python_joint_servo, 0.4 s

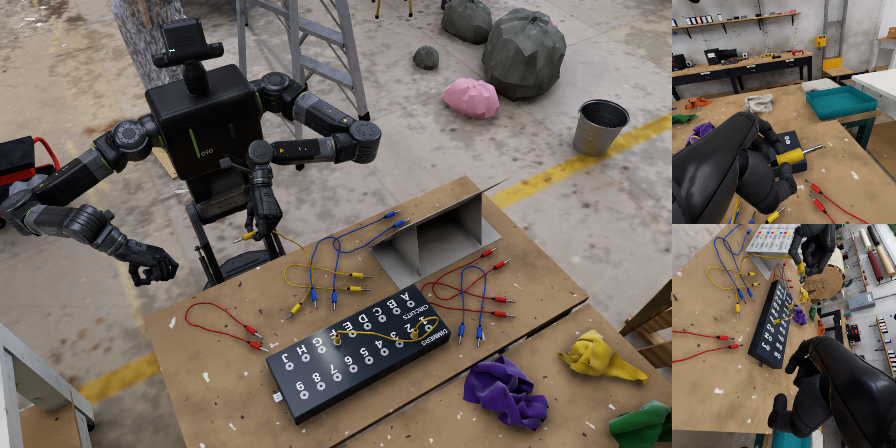R joints 59 75 -40 115 98 -68 -47, 436 -300 333, 41 -11 -91, 26 97 0, 17, tips 17 25 106, 17 69 107, 6 43 74, -10 40 66, -21 39 60. L joints 83 28 -79 130 33 -85 113, 419 -41 336, 25 -52 -82, -97 -12 -23, 3, tips 18 -34 106, 18 -58 108, 7 -45 63, -10 -43 56, -22 -42 51. Torso joints 384. Base. Camera 1247 -206 1365, -57 28 -77, 47 88 -3
right.servo_j([1.037, 1.301, -0.706, 2.002, 1.702, -1.187, -0.812])
right.gripper.move(0.017)
right.move_thumb(0.017, 0.025, 0.106)
right.move_index(0.017, 0.069, 0.107)
right.move_middle(0.006, 0.043, 0.074)
right.move_ring(-0.010, 0.040, 0.066)
right.move_little(-0.021, 0.039, 0.060)
left.servo_j([1.445, 0.480, -1.377, 2.265, 0.570, -1.485, 1.981])
left.gripper.move(0.003)
left.move_thumb(0.018, -0.034, 0.106)
left.move_index(0.018, -0.058, 0.108)
left.move_middle(0.007, -0.045, 0.063)
left.move_ring(-0.010, -0.043, 0.056)
left.move_little(-0.022, -0.042, 0.051)
torso.move(0.384)
base.move(0.000, 0.000, 0.000)

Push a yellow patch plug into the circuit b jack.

right.servo_j([1.036, 1.301, -0.706, 2.003, 1.701, -1.185, -0.812])
right.move_index(0.017, 0.069, 0.108)
right.move_ring(-0.010, 0.041, 0.066)
right.move_little(-0.022, 0.039, 0.059)
left.servo_j([1.669, 0.404, -1.243, 2.189, 0.760, -1.547, 1.854])
left.gripper.move(0.000)
left.move_thumb(0.020, -0.050, 0.096)
left.move_index(0.022, -0.041, 0.097)
left.move_ring(-0.010, -0.044, 0.056)
left.move_little(-0.021, -0.041, 0.051)
